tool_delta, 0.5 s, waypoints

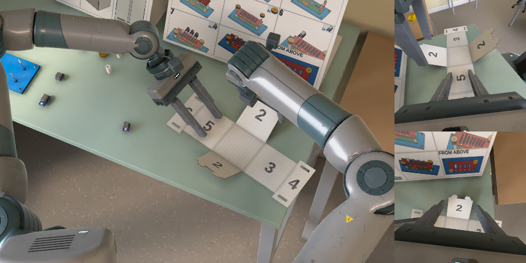R 88 1221 697, 15 97 20, 79 1 -62, 96. L -42 1265 679, 53 74 -41, -62 0 -79, 50. Base. Camera 1284, -5 89 46, 100 5 0

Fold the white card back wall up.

R507499529500485500500 L498500502500499500500 B500500500
